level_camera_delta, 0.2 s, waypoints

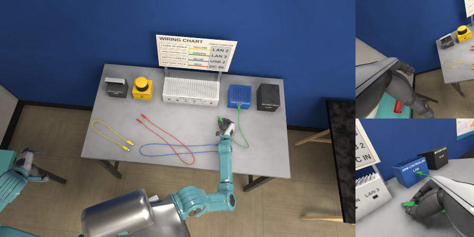R 277 1422 605, -40 50 77, 87 -3 48, 3, tips 17 32 125, 16 57 126, 7 43 72. L -512 945 212, 0 100 0, 41 0 -91, 96, tips 15 12 123, 21 -106 124, 4 -106 125. Base. Camera 1434, 1 92 40, 100 -1 0

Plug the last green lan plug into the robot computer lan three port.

R500500500500500500497t499506498i501495498m500500497 L500500500 B500500500
